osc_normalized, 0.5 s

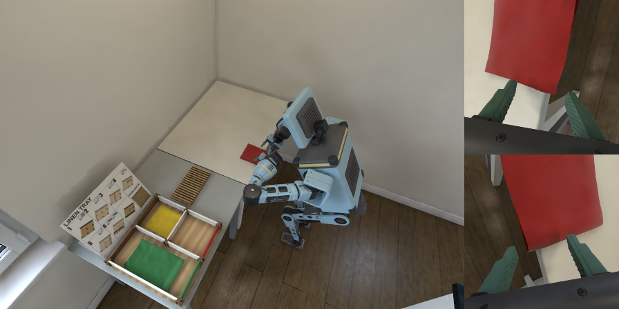R 445 -65 837, 43 12 -90, 90 2 43, 69. L 440 81 834, 49 -25 -84, -86 -1 -50, 67. Base. Camera 183 1139 2191, 26 -59 -77, -89 -45 4

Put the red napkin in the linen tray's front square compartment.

[0.045, 0.018, -0.158, 0.016, -0.290, 0.010, -0.25, 0.051, -0.082, -0.139, -0.003, -0.146, -0.001, -0.19, 0.000, 0.000, 0.000]
